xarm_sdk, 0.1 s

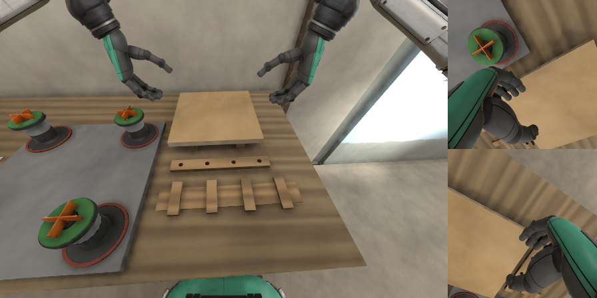R 614 -122 176, 6 82 -57, -5 -57 -82, 60, tips 15 10 124, 21 85 126, 4 83 125, -12 83 122, -28 85 109. L 638 174 175, 15 -81 -57, 11 -56 82, 60, tips 15 -10 124, 21 -85 125, 4 -85 125, -12 -84 121, -27 -88 109. Base. Head 0 32. Camera 217 0 369, 65 0 -76, 0 -100 0
right.set_servo_cartesian([613.6, -122.1, 175.8, -124.9, 0.0, -4.5])
right.set_gripper_position(527)
right.move_thumb(15.2, 9.7, 124.3)
right.move_index(21.0, 85.0, 125.5)
right.move_middle(4.1, 83.4, 125.4)
right.move_ring(-12.4, 83.3, 121.6)
right.move_little(-27.8, 84.8, 109.5)
left.set_servo_cartesian([637.7, 173.6, 175.3, 125.0, 0.4, 10.7])
left.set_gripper_position(528)
left.move_thumb(14.9, -10.1, 124.2)
left.move_index(21.1, -84.6, 125.4)
left.move_middle(4.0, -84.8, 125.1)
left.move_ring(-12.0, -83.6, 121.4)
left.move_little(-27.5, -87.5, 109.4)
base.move(0.0, 0.0, 0.0)
head.move(0.0, 32.0)

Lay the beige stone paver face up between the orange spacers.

right.set_servo_cartesian([638.0, -118.5, 171.4, -127.5, 0.1, -5.1])
right.set_gripper_position(473)
right.move_thumb(15.2, 17.9, 123.8)
right.move_index(21.0, 80.8, 125.0)
right.move_middle(4.1, 84.1, 124.9)
right.move_ring(-12.4, 82.5, 121.6)
right.move_little(-27.9, 84.1, 109.3)
left.set_servo_cartesian([663.2, 175.4, 171.3, 127.5, -0.1, 11.1])
left.set_gripper_position(460)
left.move_thumb(15.4, -19.0, 123.7)
left.move_index(21.1, -80.1, 125.4)
left.move_middle(4.1, -82.1, 125.1)
left.move_ring(-12.0, -81.6, 121.4)
left.move_little(-27.6, -84.8, 109.4)
base.move(0.0, -0.2, 0.0)
